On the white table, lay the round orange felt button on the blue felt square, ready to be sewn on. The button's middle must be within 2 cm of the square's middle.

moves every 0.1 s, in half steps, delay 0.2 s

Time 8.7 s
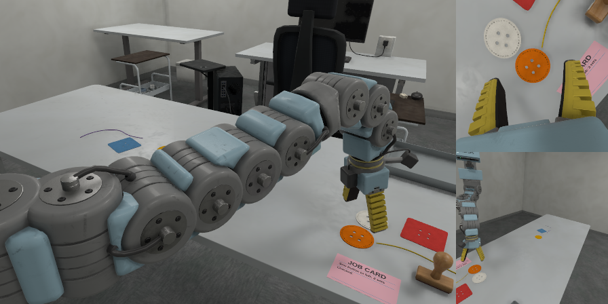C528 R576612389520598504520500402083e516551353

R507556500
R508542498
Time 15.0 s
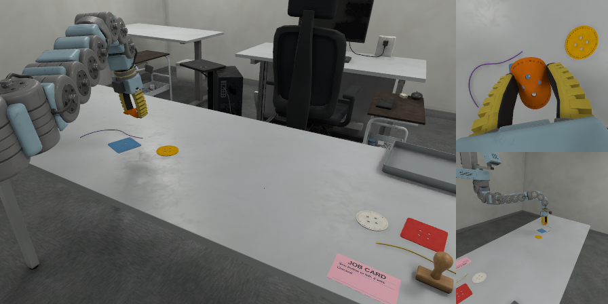C528 R420601505510598514584500445046e414540438

hold
hold
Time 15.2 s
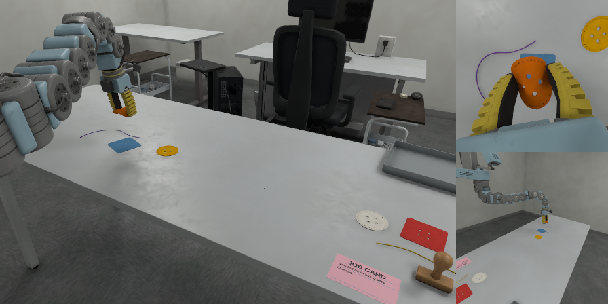C528 R412601506509598515586500449046e408540439

B500500500
hold
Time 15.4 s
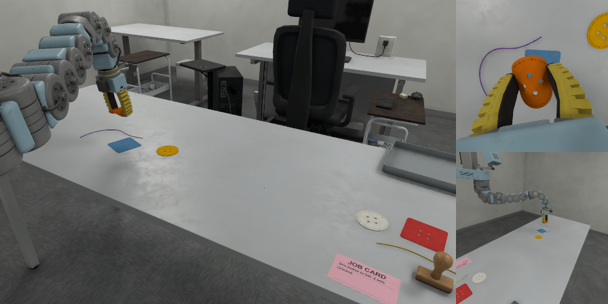C528 R410601506509598515586500449046e407540440

hold
R501504498
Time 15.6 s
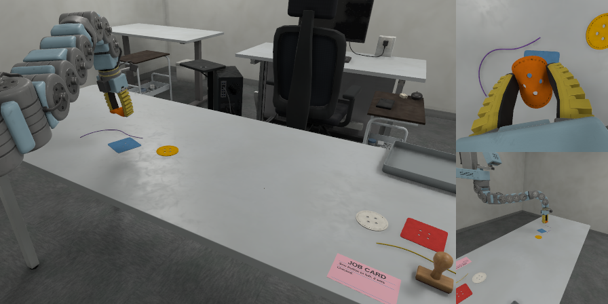C528 R410601506509598515586500449046e407540440

R502530489496500502500
R504556479492500505500
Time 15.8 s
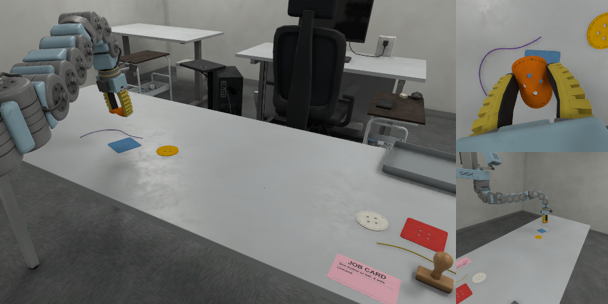C528 R410601506509598515586500449046e407540440

R506570475491500506500
R507574478491500506500
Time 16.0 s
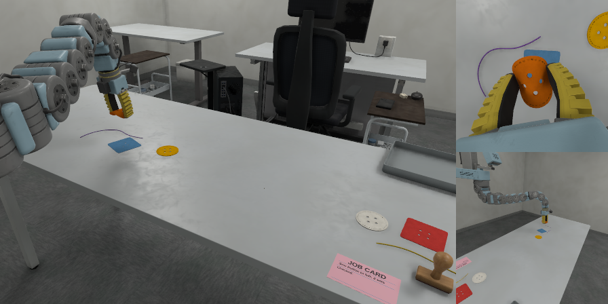C528 R410604505508599514586500449046e408542439

R505570489
R501560498
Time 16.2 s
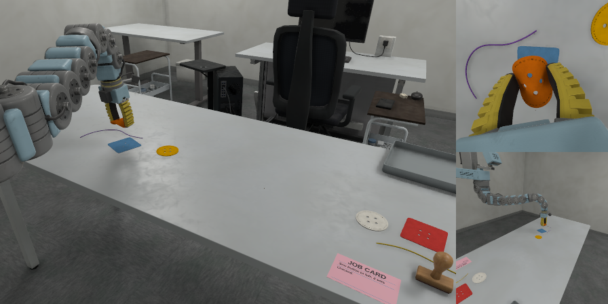C528 R411612503506599510586500449046e409547439

R501542503500500500500
R502526504
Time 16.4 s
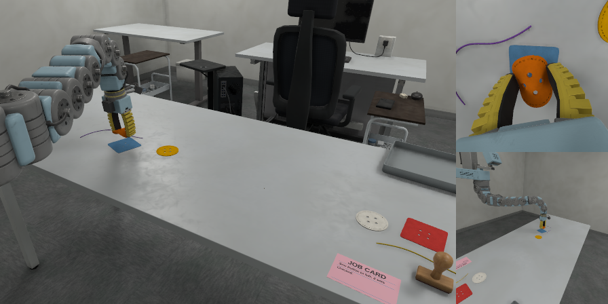C528 R411620501504600507586500449046e410551439

R502514504
R501508503
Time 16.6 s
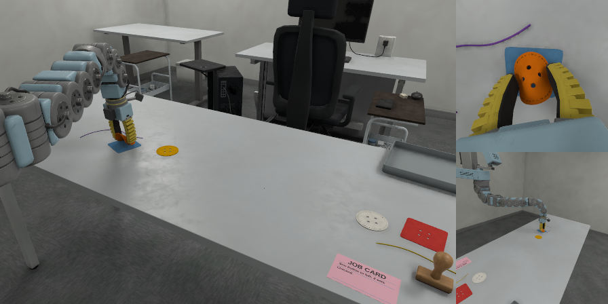C528 R411625501504600507586500449046e409554440

hold
hold
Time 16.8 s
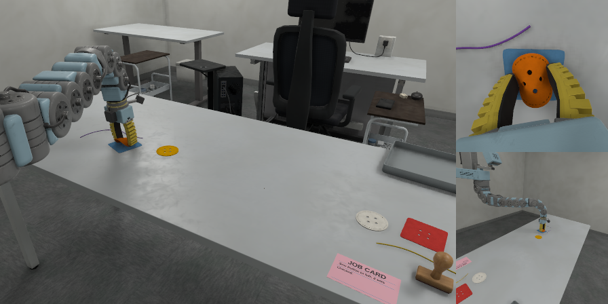C528 R412627501504600507586500449046e409555440

hold
hold
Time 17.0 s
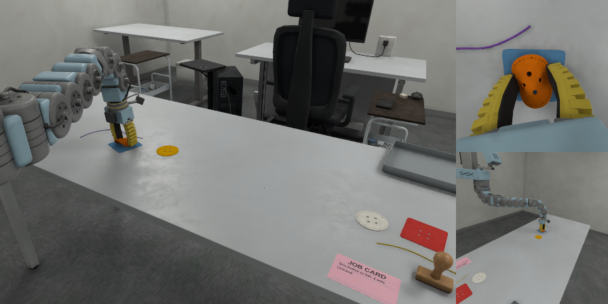C528 R412628502504600507586500449046e409555440

R500500500500500500532
hold
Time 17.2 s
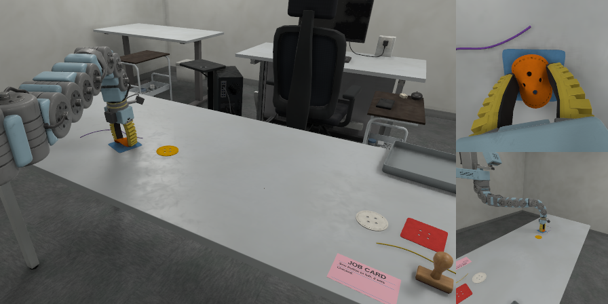C528 R412627502504600507586500449046e409555440

hold
hold
